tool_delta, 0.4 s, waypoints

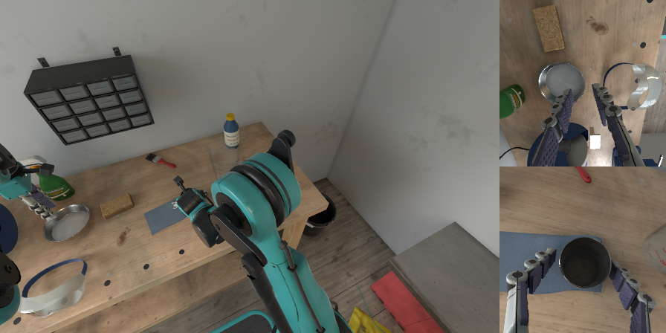R -235 745 511, -27 77 58, 91 0 42, 88. L -601 584 363, 0 100 0, 57 0 -82, 35. Camera 786, 0 74 68, 100 0 0

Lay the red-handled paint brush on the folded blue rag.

R528500454501500498497 L500500500
